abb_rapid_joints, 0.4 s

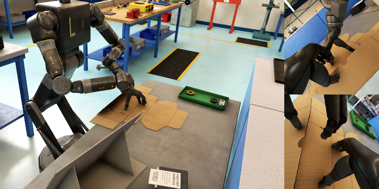R joints 29 13 -40 83 47 -64 -34, 456 -8 14, 2 2 -100, 39 92 3, 96, tips 15 -12 123, 21 105 125, 3 110 124, -13 107 122, -28 104 102. L joints 23 37 -73 122 -22 -60 70, 371 39 71, 39 -16 -91, -85 32 -42, 44, tips 15 -19 124, 21 -77 126, 4 -77 125, -12 -78 122, -28 -80 109. Torso joints 377. Base. Camera 983 -1222 776, -33 83 -46, 91 40 8
T_ROB_R: MoveAbsJ [28.5,13.2,-39.6,83.2,47.3,-64.3,-33.8], vmax, fine, tool0;
T_ROB_R: g_MoveTo 96.0;
T_ROB_R: Set_thumb [15.3,-12.2,123.0];
T_ROB_R: Set_index [21.5,104.5,124.6];
T_ROB_R: Set_middle [2.6,110.3,124.3];
T_ROB_R: Set_ring [-12.5,106.7,121.6];
T_ROB_R: Set_little [-28.2,104.4,102.2];
T_ROB_L: MoveAbsJ [23.4,37.1,-72.7,121.8,-22.4,-60.1,69.6], vmax, fine, tool0;
T_ROB_L: g_MoveTo 43.5;
T_ROB_L: Set_thumb [15.5,-18.8,123.9];
T_ROB_L: Set_index [20.7,-77.4,125.6];
T_ROB_L: Set_middle [4.0,-77.3,125.2];
T_ROB_L: Set_ring [-12.4,-78.0,121.7];
T_ROB_L: Set_little [-27.6,-80.0,109.1];
Set_torso [376.9];
Set_base [0.0,0.0,0.0];

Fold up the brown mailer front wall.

T_ROB_R: MoveAbsJ [27.9,13.2,-39.8,81.6,48.1,-63.5,-35.4], vmax, fine, tool0;
T_ROB_R: g_MoveTo 88.1;
T_ROB_R: Set_thumb [15.9,-4.7,125.5];
T_ROB_R: Set_index [21.3,105.4,123.7];
T_ROB_R: Set_middle [6.5,100.7,126.3];
T_ROB_R: Set_ring [-12.6,106.7,121.6];
T_ROB_R: Set_little [-28.2,104.3,102.2];
T_ROB_L: MoveAbsJ [24.1,36.7,-72.3,118.9,-22.3,-57.8,70.2], vmax, fine, tool0;
T_ROB_L: g_MoveTo 41.4;
T_ROB_L: Set_thumb [10.4,-20.2,124.1];
T_ROB_L: Set_index [20.8,-77.8,125.5];
T_ROB_L: Set_middle [4.0,-78.4,125.2];
T_ROB_L: Set_ring [-12.4,-79.0,121.7];
T_ROB_L: Set_little [-27.4,-80.4,109.3];
Set_base [0.0,0.1,0.0];
